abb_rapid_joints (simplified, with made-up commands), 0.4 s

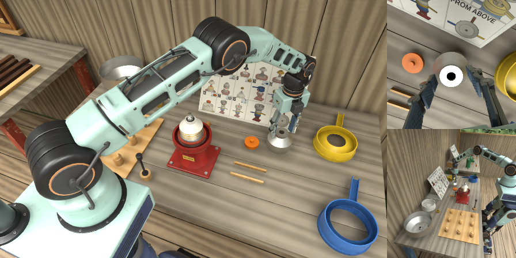R joints 33 71 2 55 -2 54 -71, 582 -351 76, 0 0 -100, 63 -77 0, 66. Torso joints 408. Base. Camera -133 -340 815, 61 30 -73, 37 -92 -7
MoveAbsJ [33.4,71.0,2.0,55.3,-2.4,53.7,-70.6], v10, fine, tool0;
g_MoveTo 66.0;
Set_torso [408.0];
Set_base [0.0,0.0,0.0];

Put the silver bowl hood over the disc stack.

g_MoveTo 35.8;
Set_base [-0.1,0.0,0.0];
